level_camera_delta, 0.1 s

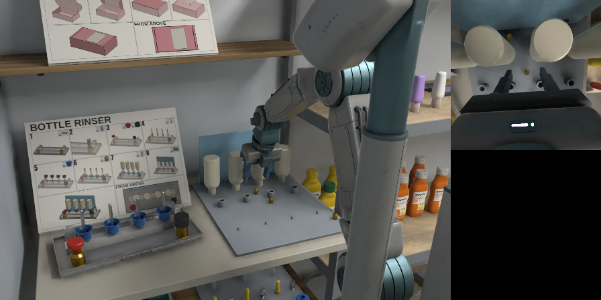R 91 564 1167, -12 94 32, 94 0 35, 58. Base. Camera 633, 0 38 93, 100 0 0

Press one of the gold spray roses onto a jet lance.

R499500500500500500500 B500500500
